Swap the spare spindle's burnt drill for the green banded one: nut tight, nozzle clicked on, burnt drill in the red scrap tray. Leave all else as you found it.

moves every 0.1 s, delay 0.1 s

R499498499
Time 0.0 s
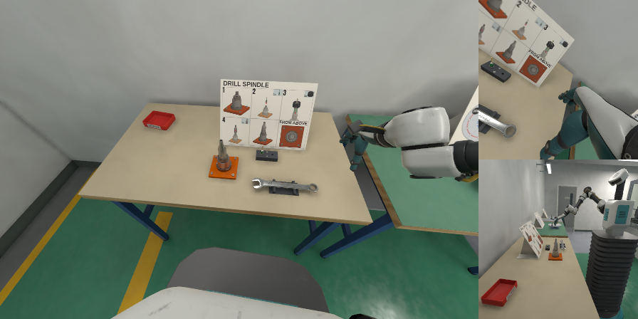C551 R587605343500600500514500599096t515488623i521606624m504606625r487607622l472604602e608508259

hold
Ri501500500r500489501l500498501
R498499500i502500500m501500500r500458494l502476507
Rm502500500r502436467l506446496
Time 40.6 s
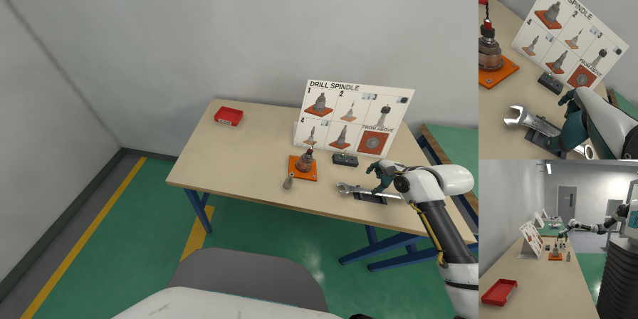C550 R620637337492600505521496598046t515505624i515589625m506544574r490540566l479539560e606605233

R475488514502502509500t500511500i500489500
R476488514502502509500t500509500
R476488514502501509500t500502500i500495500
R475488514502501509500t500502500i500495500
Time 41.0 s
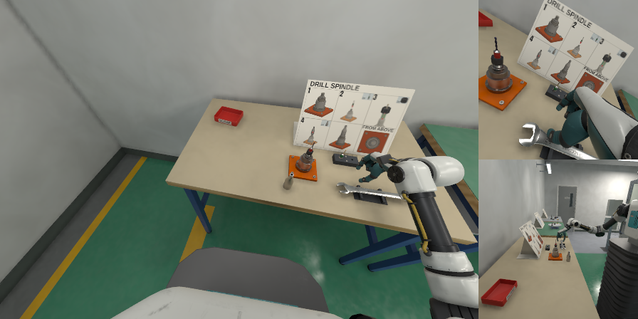C551 R611633343480598508524496597024t515520625i515575626m506544574r490540566l479539560e602609239

R475488514502501510500i500497500
R475488515502501510500t500506499i500492499m500500499r500500499l500500499
R476488514501501509500t500503499i500496499m500499500r500500501l501500500
R475488514502502509500t500501500i499500500m500500501
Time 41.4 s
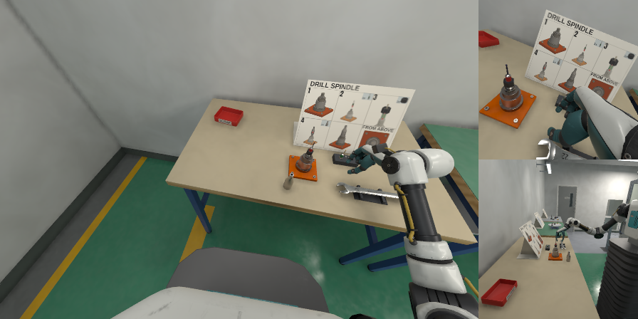C551 R601628349468594511525497597019t515522624i515570626m506544574r490540565l479539560e597613246

R475488514502502509500m500500501r500500501
R476489514502501509500
R476488514502501509500i500501500
R475489513502501509500
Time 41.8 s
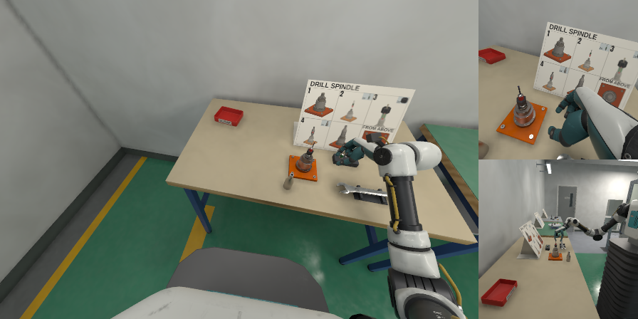C551 R591624355457589514527498596018t515523624i515570626m506543575r490540566l479539560e591616253

R472491515502502510500
R469497515502502509500
R466505515502501508500
R467513513501501506500
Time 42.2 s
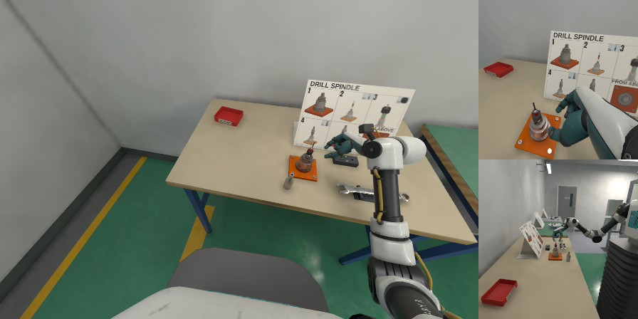C551 R580621361446582517530499595018t515523624i515570626m506543575r490540566l479539560e583618259

R474516510
R483513506
R492507502
hold
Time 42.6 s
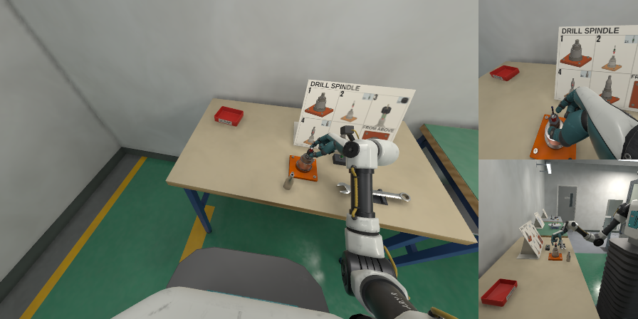C551 R571627365441579518530500595018t515523624i515570626m506543575r490540566l479539560e572622262

hold
hold
hold
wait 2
R498498499
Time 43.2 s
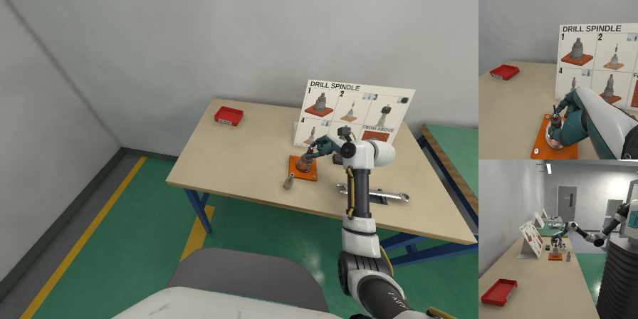C551 R570628366442579519531500595018t515523624i515570626m506543575r490540566l479539560e571623262

hold
hold
R499498499
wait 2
R504498490
R505498483
R493498488
R479498502
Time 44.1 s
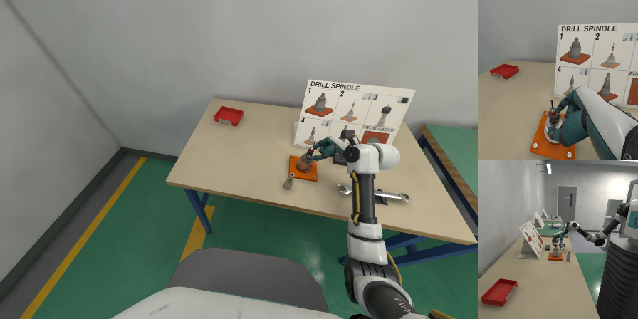C551 R571628362442579519531500595020t515523624i515573626m506543575r490540566l479539560e574623259

R481498518i501495499
R495498526i501492499
R515498517
R526498499i500499500
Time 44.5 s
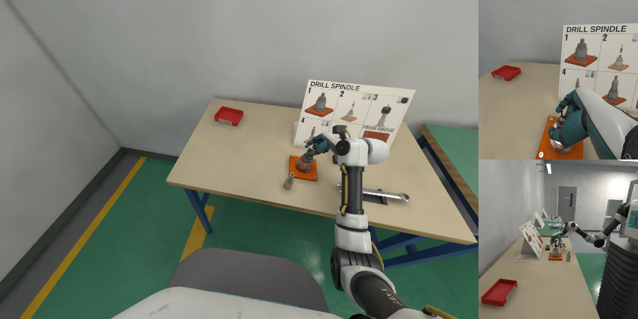C551 R568627369442579518530500595018t515523624i515569625m506543575r490540566l479539560e568623264

R519498480501500500500i500501500
R503498472t496507499
R481498483t498505499
R470498500t500502500
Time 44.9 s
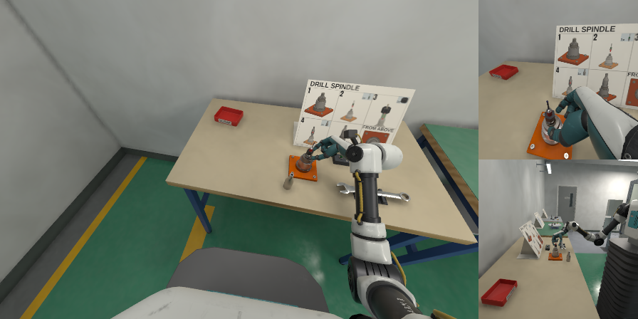C551 R572628362441579519530500595018t515523624i515570625m506543575r490540566l479539560e575622259

R478497519
R494499526i501493500
R516498516t500499500i500497500
R527499498i500499500
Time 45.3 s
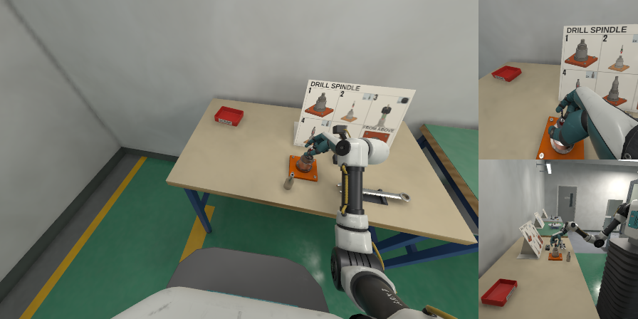C551 R568627369441579519530500595017t515524625i515570625m506543575r490540566l479539560e568623264

R519498480
R502498473t497507499
R481498483
R471498500t500502500
